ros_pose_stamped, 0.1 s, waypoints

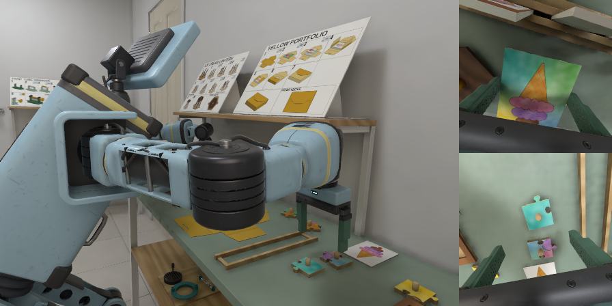R 485 -478 82, 8 0 -100, 0 100 0, 102. L 597 256 56, 20 0 -98, -4 100 -1, 104. Base. Camera -9 -869 355, 52 84 -15, 85 -53 3
right_pose: {position: {x: 0.4846, y: -0.4782, z: 0.0824}, orientation: {x: 0.000, y: 0.999, z: 0.000, w: 0.042}}
right_gripper: {position: 0.1021}
left_pose: {position: {x: 0.5969, y: 0.2565, z: 0.0559}, orientation: {x: -0.020, y: 0.995, z: -0.001, w: 0.100}}
left_gripper: {position: 0.1039}
base: {forward: 0.0000, left: 0.0000, turn_left: 0.000}

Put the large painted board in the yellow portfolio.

right_pose: {position: {x: 0.5058, y: -0.4834, z: 0.0734}, orientation: {x: 0.000, y: 0.999, z: -0.001, w: 0.044}}
left_pose: {position: {x: 0.5997, y: 0.1918, z: 0.0568}, orientation: {x: -0.060, y: 0.992, z: -0.009, w: 0.108}}
left_gripper: {position: 0.0949}
base: {forward: 0.0005, left: 0.0001, turn_left: 0.000}
